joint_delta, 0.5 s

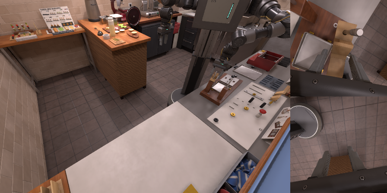R joints 112 53 -112 124 -79 9 96, 432 -351 1182, 0 0 -100, 89 -45 0, 42. L joints 86 20 -112 108 -62 -21 -18, 488 115 1017, 19 -10 -98, -23 -97 5, 52. Torso joints 936. Base. Camera 1437 -86 1580, -65 -27 -71, -39 92 0

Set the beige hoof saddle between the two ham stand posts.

R500500500499500500500500 L493498498490505496492460 B500500500
